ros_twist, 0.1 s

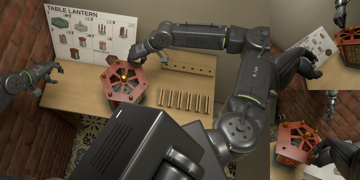R 471 -121 239, -2 0 -100, 26 96 0, 10, tips 12 26 105, 20 47 106, 6 50 105, -8 34 54, -18 33 49. L 516 198 260, -4 -27 -96, -74 66 -15, 30, tips 13 -17 105, 20 -60 106, 5 -60 105, -8 -34 56, -18 -33 50. Base. Camera 81 29 1063, 32 -11 -94, -34 -94 0

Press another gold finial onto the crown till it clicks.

right_twist: {linear: {x: 0.000, y: -0.001, z: -0.016}, angular: {x: 0.00, y: 0.00, z: 0.00}}
right_gripper: {position: 0.000}
right_thumb: {thumb_x: 0.000, thumb_y: 0.000, thumb_z: 0.000}
right_index: {index_x: 0.000, index_y: 0.000, index_z: 0.000}
right_middle: {middle_x: 0.000, middle_y: 0.000, middle_z: 0.000}
right_ring: {ring_x: 0.000, ring_y: 0.000, ring_z: 0.000}
right_little: {little_x: 0.000, little_y: 0.000, little_z: 0.000}
left_twist: {linear: {x: 0.000, y: 0.000, z: 0.000}, angular: {x: 0.00, y: 0.00, z: 0.00}}
left_gripper: {position: 0.030}
left_thumb: {thumb_x: 0.000, thumb_y: 0.000, thumb_z: 0.000}
left_index: {index_x: 0.000, index_y: 0.000, index_z: 0.000}
left_middle: {middle_x: 0.000, middle_y: 0.000, middle_z: 0.000}
left_ring: {ring_x: 0.000, ring_y: 0.000, ring_z: 0.000}
left_little: {little_x: 0.000, little_y: 0.000, little_z: 0.000}
cmd_vel: {linear: {x: 0.000, y: 0.000}, angular: {z: 0.00}}
